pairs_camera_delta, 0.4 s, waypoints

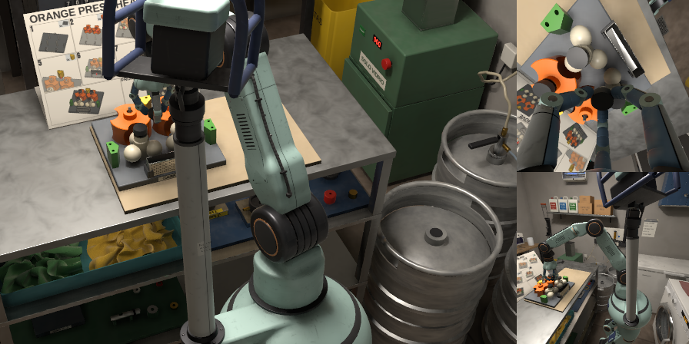R -251 -146 2011, -4 73 68, -72 46 -53, 30, tips 0 -24 146, 20 11 146, -19 11 146. Base. Camera 1444, 4 -73 -69

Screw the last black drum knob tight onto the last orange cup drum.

position x=-37 y=-25 z=+25 rotation rx=+1.7 ry=-27.9 rz=-25.8 grip=-15 thumb thumb_x=+0 thumb_y=+9 thumb_z=-3 index index_x=-13 index_y=-7 index_z=-6 middle middle_x=+12 middle_y=-6 middle_z=-5
